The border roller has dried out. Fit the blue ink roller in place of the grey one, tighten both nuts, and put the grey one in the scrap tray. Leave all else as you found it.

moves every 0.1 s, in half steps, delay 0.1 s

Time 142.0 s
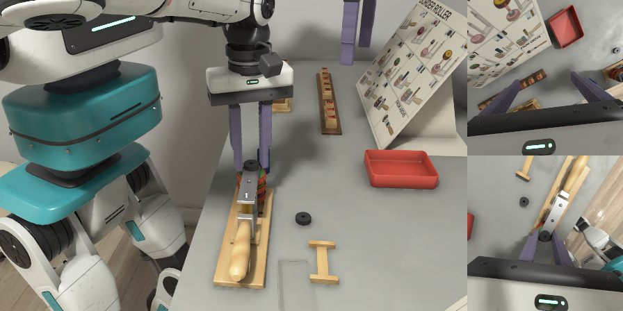C531 R508594400501600500400501505033e465505342 L565563460499600501452501412128e532523520

R502500500500618500500
R502498500500618500500
R500500500500618500500
R500500498500618500500
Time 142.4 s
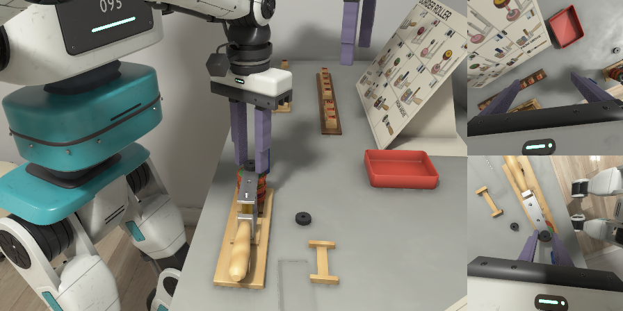C531 R508594400501600499433501574033e464500345 L565563460499600501452501412128e532523520

R500500500500618500500e494468519
R500500502500616500500
R500500502500616500500
R500500500500618500500
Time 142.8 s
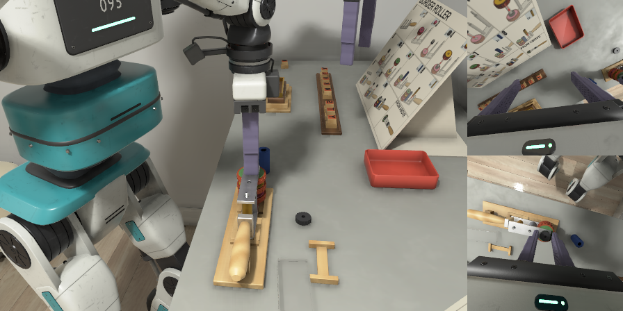C531 R508594401499600499527501596033e463492350 L565562460499600501452501412128e532523520

R500498500498618500500
R500498500498618500500
R500498500500618500500
R500500500500616500500e491464539
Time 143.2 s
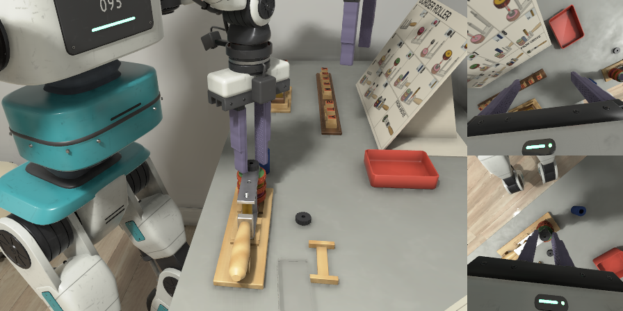C531 R508593401499600499592501539033e461486356 L565563460499600501452501412128e532523520

R500500500500616500500
R500498500500610500488
R500500500500568500500
R500500500500522500500
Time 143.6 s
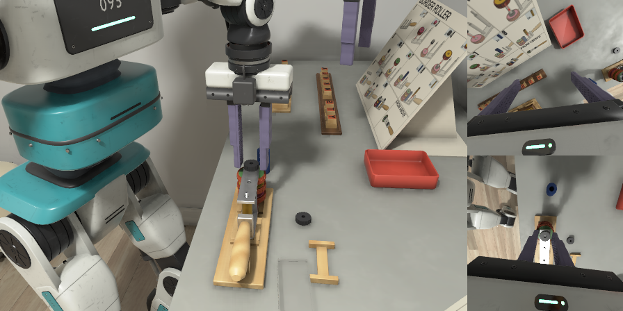C531 R509593401499600500591501459033e460479365 L565563460499600501452501412128e532523520

hold
R500500500500500500500
hold
R500500500500492500500
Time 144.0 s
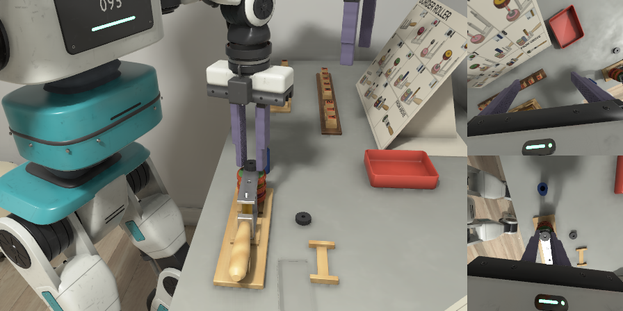C531 R509593401499600501589501455026e460479365 L565563460499600501452501412128e532523520

R500500500500450500500
R500500500500406500500
R500500500500386500500
R500500500500382500500
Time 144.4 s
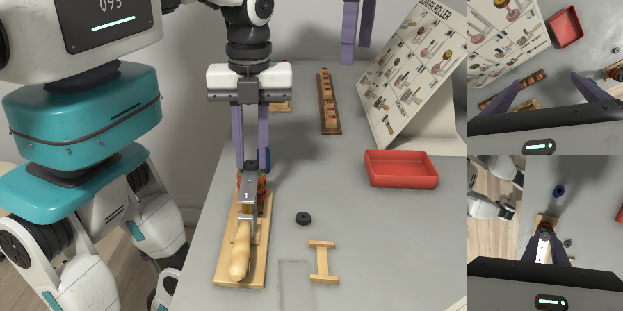C531 R508593401499600499599501513026e461484358 L565563460499600501452500412128e532523520

R500500500500382500500
R500500500502384500500
R498500500502384500500
R500500500500382500500
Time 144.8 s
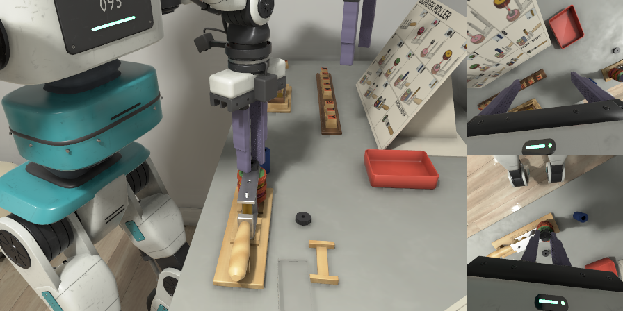C531 R508593401500600499552501585026e463491351 L565563460499600501452500412128e532523520

R500500500500382500500
R500500502500382500500e506528481
R500500502500382500500
R500500502500382502500
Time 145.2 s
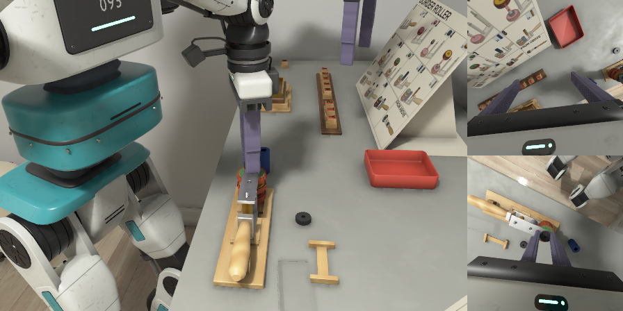C531 R508593400501600498476502597026e464496347 L565562460499600501452501412128e532523520

R500500502500382502500
R500500504502382500500e503522488
R500500504502382500500
R500500504502382500500
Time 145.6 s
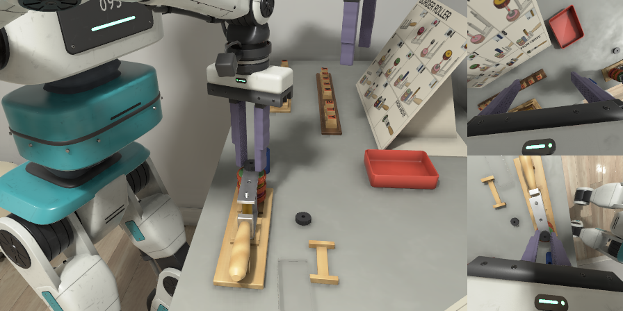C531 R508593400502600499409502542026e465502343 L565563460499600501452501412128e532523520

R500500504502382502500
R500500504500382502500
R499500504500382500500e501514496
R498500502500382500500
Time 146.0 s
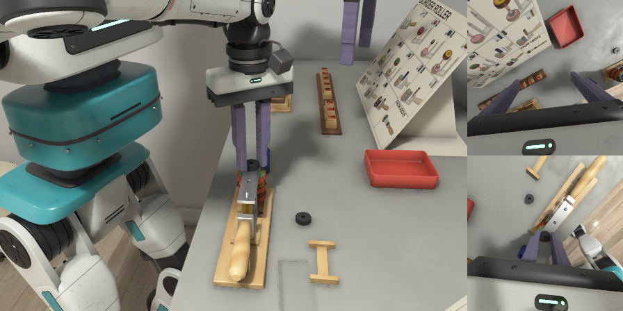C531 R509593400501600500410501455026e465508341 L565563460499600501452501412128e532523520

R498502502500382502500
R498502502500382502500
R498502502500382502500
R498502502500392502515e502512498
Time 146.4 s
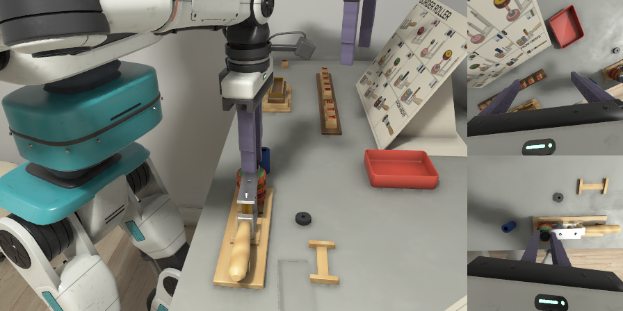C531 R509593400500600501490501401026e466513339 L565562460499600501452500412128e532523520

R498502500500432500508
hold
hold
R500500500500508502500
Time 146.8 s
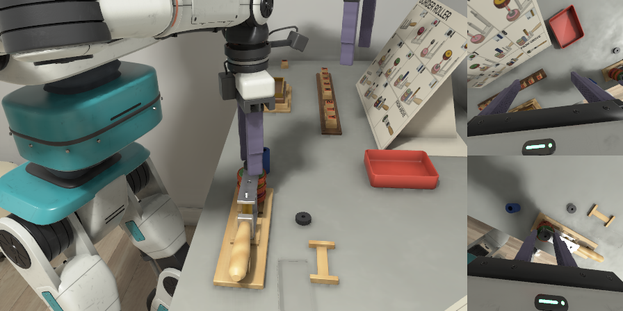C531 R509593400500600501520501402041e466513339 L565563460499600501452500412128e532523520

R500500500500550502500
R502500500500594500500
R502500500500614500500
R500498500500618500500e499478508
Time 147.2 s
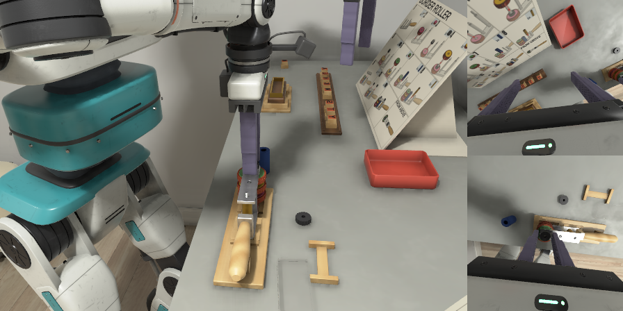C531 R509594400500600501462501407034e466512340 L565563460499600501452501412128e532523520

R500498500500618500500
R500500502500618500500
R500500502500618500500
R500500500500618500500e497476508
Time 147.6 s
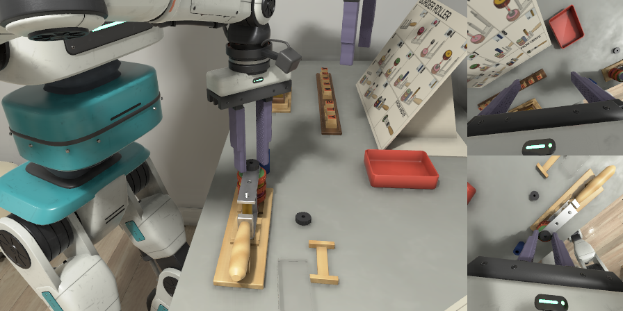C531 R509593400501600500404501472034e465507341 L565563460499600501452501412128e532523520

R500498500500618500500
R500498500500616500500
R500500500500616500500
R498500500500618500500e496472513
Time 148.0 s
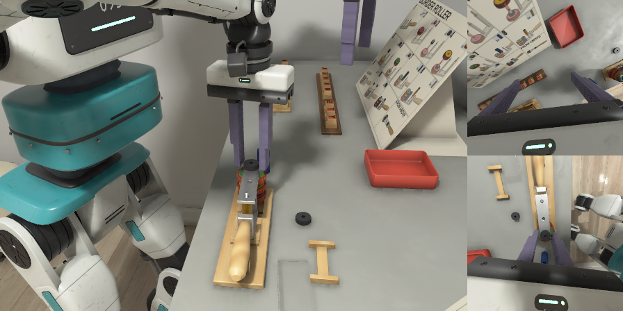C531 R508593400501600499412501548034e465503343 L565563460499600501452501412128e532523520

R498500500500618500500
R500500500500618500500
R500500500500618500500
R500500500500618498500e493466521
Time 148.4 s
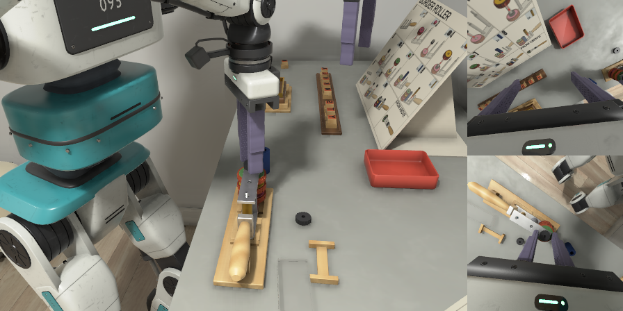C531 R508593400500600499494501600034e464497347 L565563460499600501452501412128e532523520

R500500500500616500500
R500500500500616500500
R502500500500618500500
R500500500500618500500
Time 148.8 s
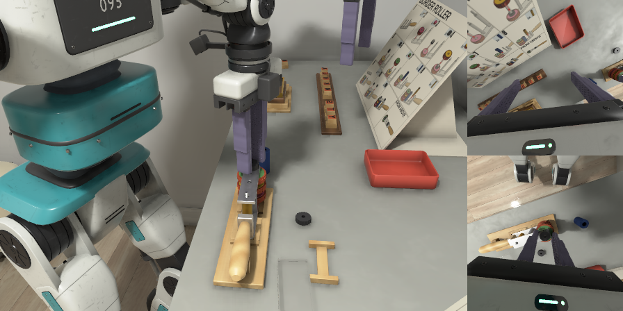C531 R508593401499600499574501567034e462490352 L565563460499600501452501412128e532523520

R500498500500618500500
R498500500500618500500e491464543
R500500500500616500500
R500500500500608500500
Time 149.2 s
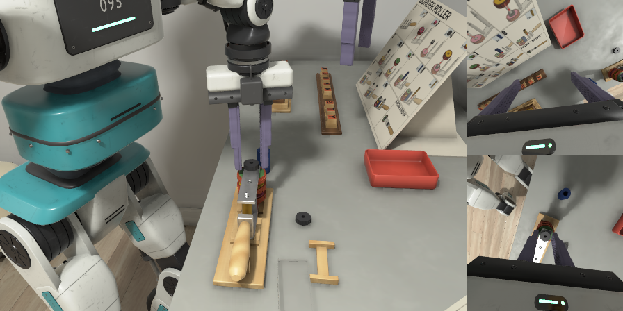C531 R508593401499600500599501484034e460482360 L565563460499600501452501412128e532523520

R500500500500568500500
R500500500500524502500
hold
hold
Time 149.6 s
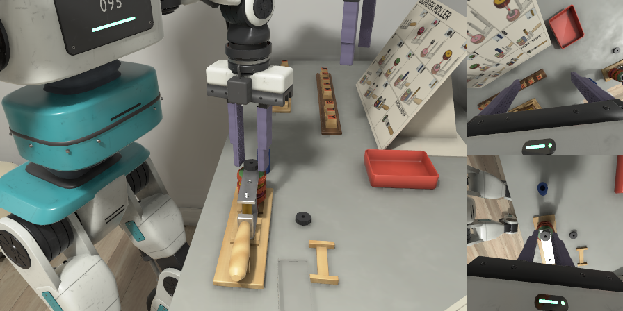C531 R509593401498600501589502455034e460480364 L565562460499600501452501412128e532523520

hold
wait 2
R498500502
hold
hold
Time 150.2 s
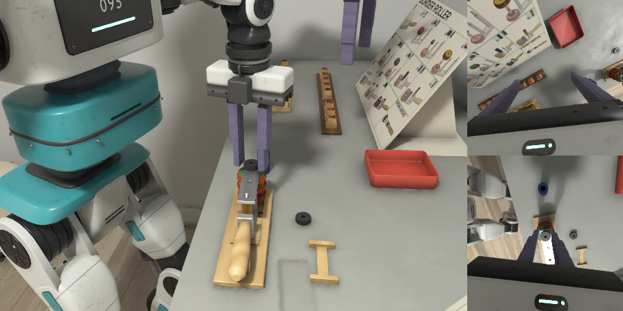C531 R508593401498600501589502455034e460480364 L565563460499600501452501412128e532523520

hold
R500500498500500500488
hold
hold
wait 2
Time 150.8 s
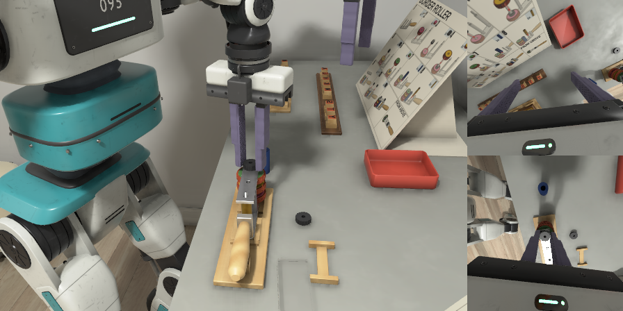C531 R508593401498600501589502455026e460480364 L565563460499600501452500412128e532523520

hold
R500500500500474500500
R500500500500426500500
R500500500500392500500
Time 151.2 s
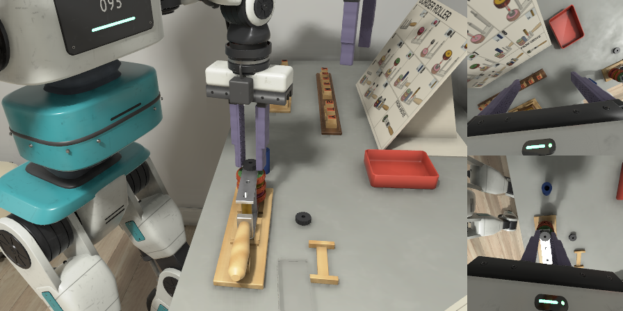C531 R508593401498600500595502470026e460481363 L565563460499600501452500412128e532523520

R500500500500384500500
R500500500502384500500
R500500502502382500500
R500500502502382500500
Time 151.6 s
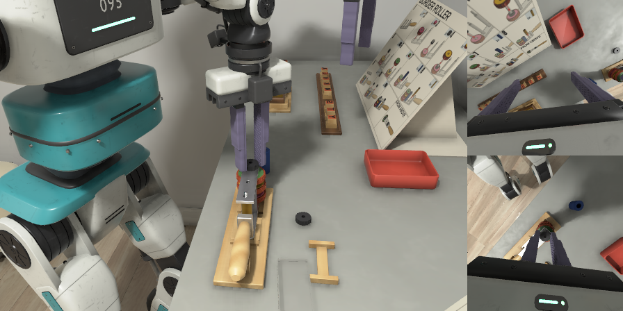C531 R508593401498600499584502555026e462487355 L565563460499600501452500412128e532523520

R500500502502382500500
R500500502502382500500
R500500502502382500500e503526477
R500500502502382500500
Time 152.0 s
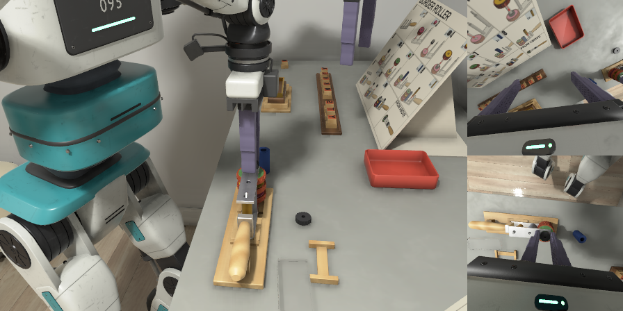C531 R508593400500600498498502600026e464496348 L565562460499600501452500412128e532523520

R498500502502384500500
R498500502502384502500
R500500504502382502500
R500500504502382502500e503522488
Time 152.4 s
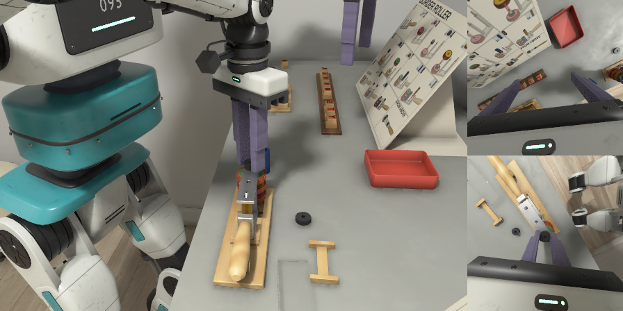C531 R508593400501600498429502570026e464501344 L565563460499600501452501412128e532523520

R499500504502382502500
R499500504502382502500
R499500504502382502500
R499500504500382502500
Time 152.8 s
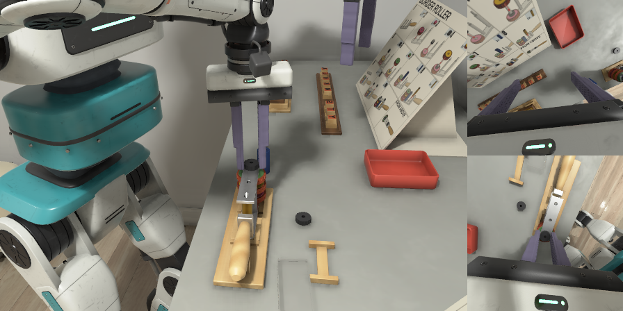C531 R509593400502600500403502477026e465507341 L565563460499600501452501412128e532523520

R499500504500382502500e504516498
R499500504500382502500
R498500502500382502500
R498500502500382502500
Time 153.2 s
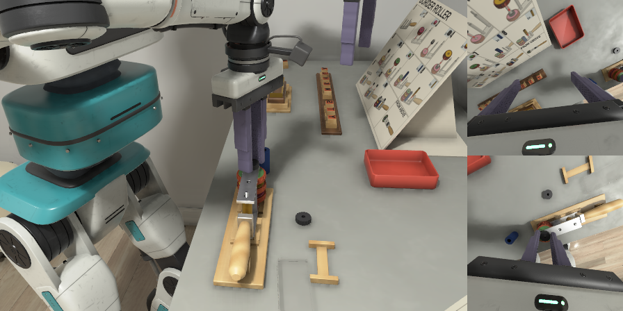C531 R509593400501600501458501409026e466511340 L565563460499600501452501412128e532523520

R498500502500382502500e502512498
R498500502500408500514
R498500502500456500507
hold
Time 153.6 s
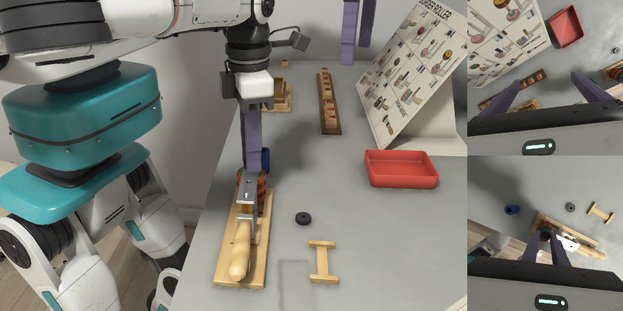C531 R509593400500600501519501402026e466513339 L565563460499600501452501412128e532523520

hold
hold
hold
R500500498500526500500
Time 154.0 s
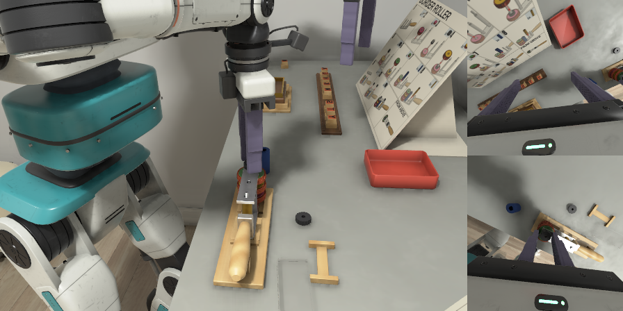C531 R509593401500600501520501402033e466514339 L565563460499600501452501412128e532523520

R500500500500570500500
R500500500500600500500
R500500500500608500500
R500500500500610500500e499482506
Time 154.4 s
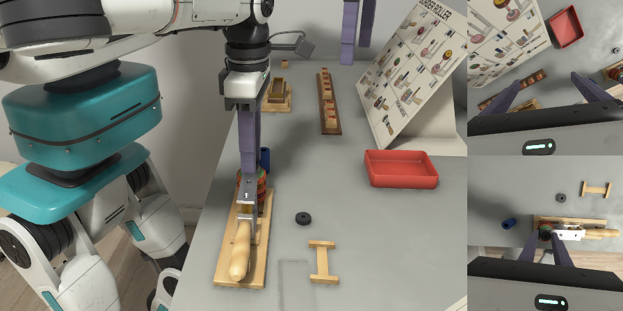C531 R509593400500600501466501406033e466512340 L565563460499600501452501412128e532523520

R500500500500610500500
R500500500500610500500
R500500500500610500500e497478506
R498500500500610500500
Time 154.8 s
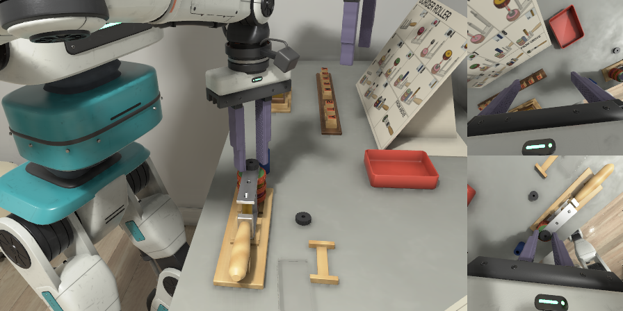C531 R509593400501600500407501463033e466509341 L565563460499600501452501412128e532523520

R500498500500610500500
R500498500502610500500
R500498500500610498500e495474509
R498500498500610500500
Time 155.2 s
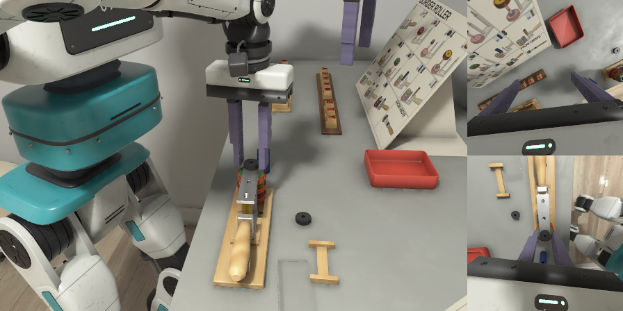C531 R508593400501600499415501553033e465503343 L565562460499600501452501412128e532523520

R500500500500610500500
R502500500500610500500e496474515
R500500500500610500500
R500500500500610500500
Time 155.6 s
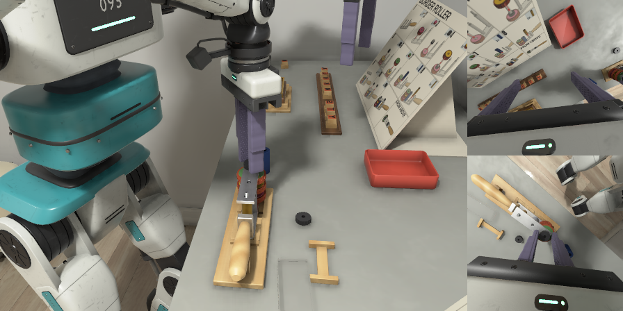C531 R508593400500600499483501599033e464497346 L565563460499600501452501412128e532523520

R500500500500610500500
R500500500500610500500
R500500500500610500500e493466527
R500498500500610500500
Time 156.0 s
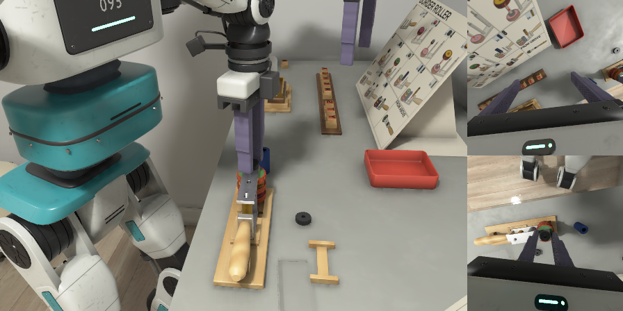C531 R508593401499600499562501578033e463491350 L565563460499600501452501412128e532523520

R500498500500610500500
R500500500500586500489
R500500500500540500500
R500500500
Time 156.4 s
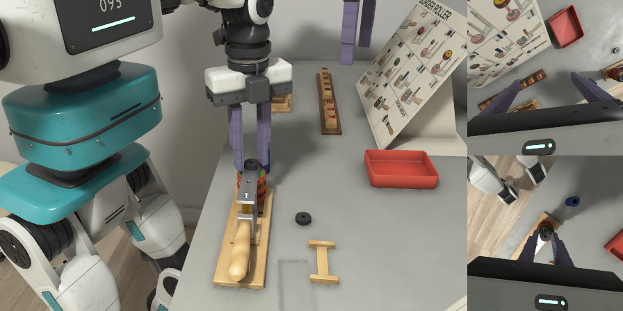C531 R508593401499600500595501530033e461486355 L565563460499600501452501412128e532523520

R500500500500500500500
hold
hold
R500500500500474500500
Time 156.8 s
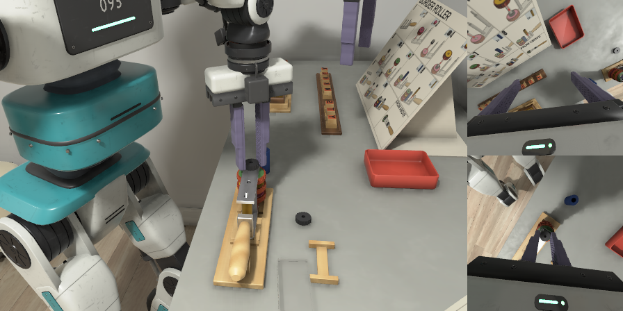C531 R508593401499600500596501529026e461486355 L565563460499600501452500412128e532523520

R498502500500430500500
R498502500500398500500
R498502500500388500500
R500500500500388500500
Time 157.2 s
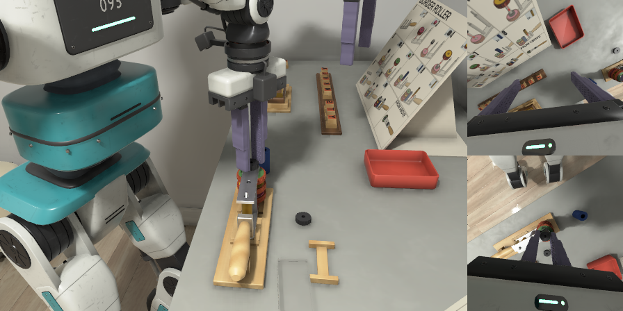C531 R508593401499600499565501576026e462490351 L565563460499600501452500412128e532523520

R500502502500388500500
R500502502500388500500
R498502502500388500500e504524485
R498502502500388500500
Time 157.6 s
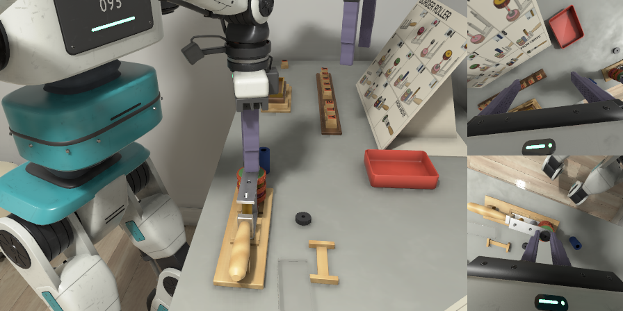C531 R508593400501600498475502597026e464498346 L565563460499600501452501412128e532523520

R498502502500388502500
R500500502500388502500
R498500502502388502500
R498500502502388500500e503520490
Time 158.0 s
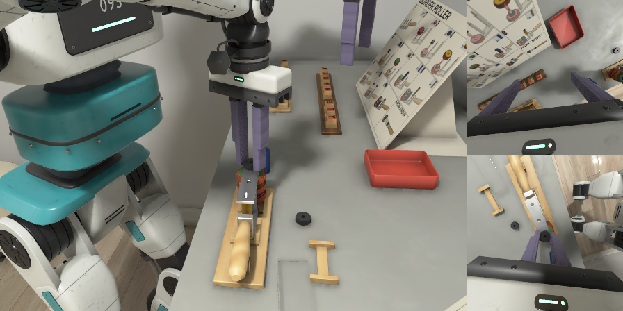C531 R508593400501600499416502555026e465502343 L565563460499600501452500412128e532523520

R498500502500388500500
R498500502500388502500
R498500502500388502500
R499500504500388502500
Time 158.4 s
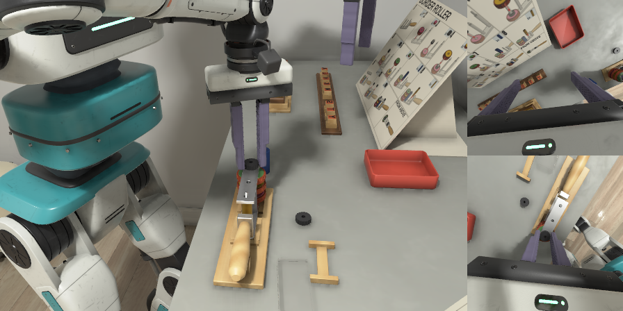C531 R509593400502600500407502463026e465508341 L565563460499600501452501412128e532523520

R499500504500388502500e502512498
R499500504500388502500
R498500502500388502500
R498500502500388502500
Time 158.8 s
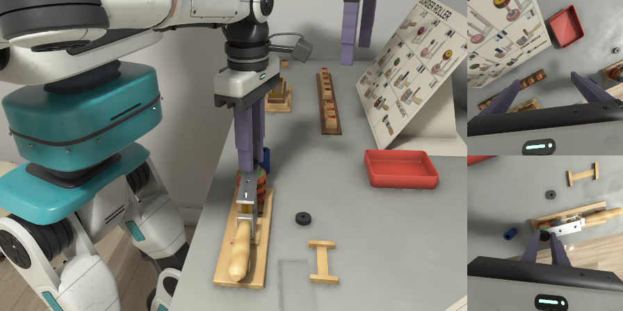C531 R509593400501600501457501410026e465510340 L565563460499600501452501412128e532523520

R500500502502388500500
R500500502500414500500
R498500502500458500500
hold
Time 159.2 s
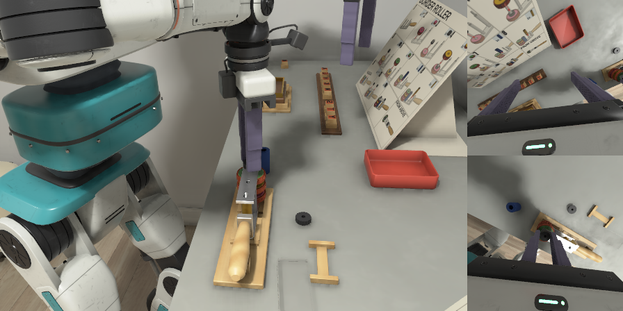C531 R509593401500600501525501403026e466514339 L565563460499600501452501412128e532523520

hold
R500496500
R500492502
hold
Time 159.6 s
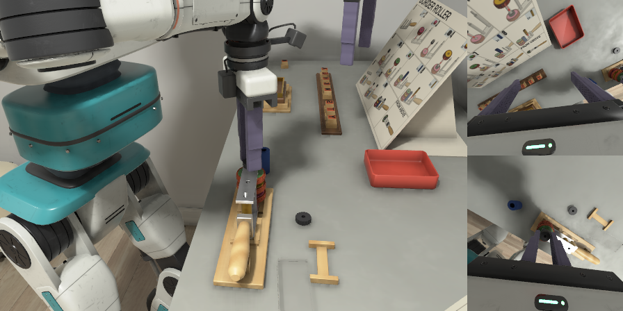C531 R509592401500600501527501404026e466514339 L565563460499600501452501412128e532523520

hold
R500500498
hold
hold
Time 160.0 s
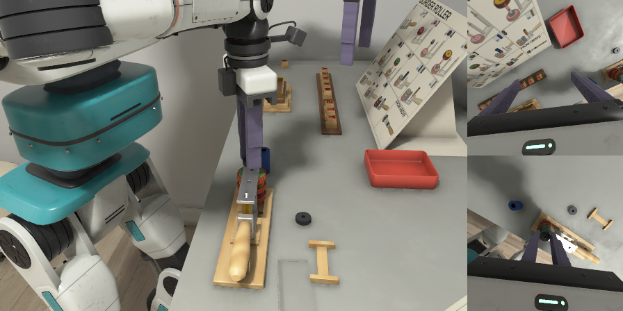C531 R509592401500600501527501404026e466514339 L565563460499600501452501412128e532523520

hold
R504482500500506500500
R514466500500520500500
R536470502500550500500e509476523
R559488503500582500500
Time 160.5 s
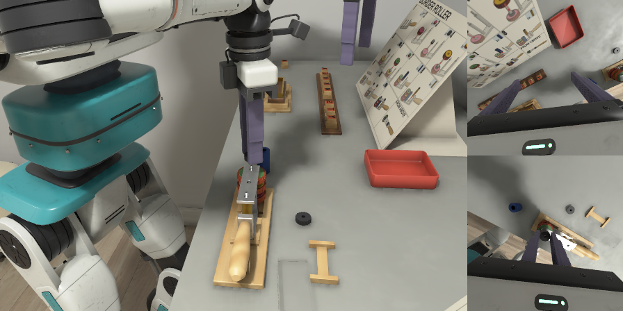C531 R511587401500600501515501401026e466511341 L565562460499600501452501412128e532523520

R573506503500600500500
R575522503500606500500
R569542502500598498500
R557560501500582496500
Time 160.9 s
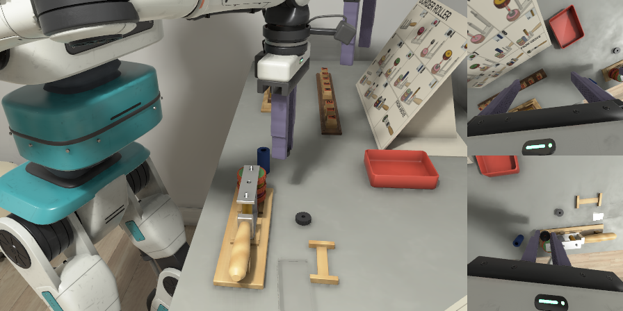C531 R526589401499600501443501418026e473514351 L565563460499600501452501412128e532523520

R536564502500556496500
R518558500500530498500
R506554499
R500552502500502498500
